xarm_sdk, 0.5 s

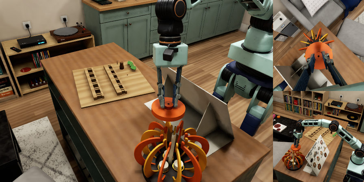R 711 115 287, 11 23 -97, 88 -47 -2, 29. Base. Camera 1099 521 716, -44 -68 -58, -84 54 0
arm.set_servo_cartesian([710.6, 115.3, 287.4, -179.1, -14.6, 61.4])
arm.set_gripper_position(176)
base.move(0.0, 0.0, 0.0)

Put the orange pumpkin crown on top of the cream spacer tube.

arm.set_servo_cartesian([723.8, 168.7, 269.5, -179.5, -12.3, 61.5])
arm.set_gripper_position(3)
base.move(0.0, -0.2, 0.0)
